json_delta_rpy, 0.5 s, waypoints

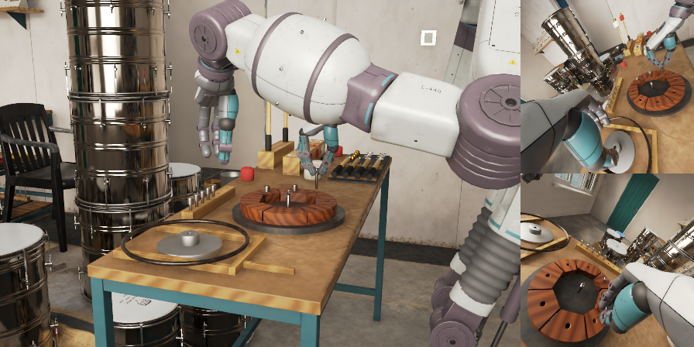R 417 23 115, 0 0 -100, 100 2 0, 3, tips 22 45 153, 33 66 155, 9 71 154. L 520 401 215, 0 -1 -100, -64 76 0, 50, tips 21 -23 153, 29 -93 154, 6 -93 154. Camera 103 1283 390, 34 -91 -22, -94 -35 1

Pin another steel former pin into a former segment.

{"right": {"position": {"x": -6.3, "y": -0.3, "z": -6.0}, "rotation": {"roll": 0.1, "pitch": 0.0, "yaw": -0.1}, "grip": 0.00, "thumb": {"thumb_x": 1.1, "thumb_y": 12.6, "thumb_z": -4.2}, "index": {"index_x": -1.5, "index_y": -5.7, "index_z": -2.1}, "middle": {"middle_x": -0.3, "middle_y": -8.9, "middle_z": -3.9}}, "left": {"position": {"x": 0.1, "y": -0.1, "z": 0.5}, "grip": 0.43, "thumb": {"thumb_x": 0.2, "thumb_y": 0.2, "thumb_z": -0.1}, "index": {"index_x": 0.0, "index_y": 0.6, "index_z": 0.0}, "middle": {"middle_x": -0.2, "middle_y": -0.5, "middle_z": 0.1}}}
